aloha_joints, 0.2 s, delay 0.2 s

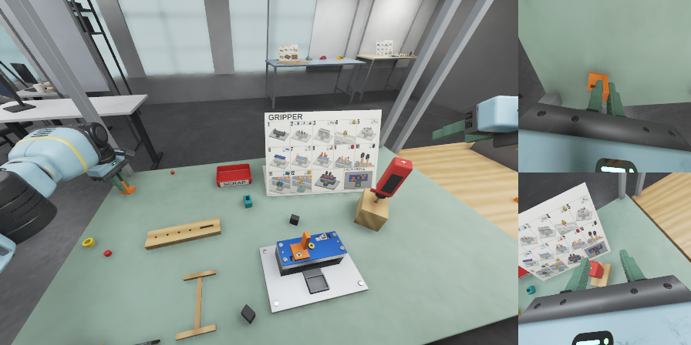R joints 141 79 -91 118 -108 79 -132, 523 -422 313, 71 -11 -70, -15 -99 0, 54. L joints 108 32 -83 19 85 -86 -110, 646 501 41, 0 0 -100, -99 12 0, 9. Torso joints 423. Base. Head 0 40. Camera 190 0 491, 76 0 -64, 0 -100 0
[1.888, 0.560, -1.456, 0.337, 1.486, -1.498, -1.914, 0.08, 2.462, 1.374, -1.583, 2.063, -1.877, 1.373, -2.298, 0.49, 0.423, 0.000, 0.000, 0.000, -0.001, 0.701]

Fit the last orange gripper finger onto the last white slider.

[1.946, 0.580, -1.446, 0.378, 1.465, -1.563, -1.894, 0.00, 2.461, 1.373, -1.583, 2.063, -1.877, 1.373, -2.298, 0.49, 0.423, 0.000, 0.000, 0.000, 0.001, 0.702]
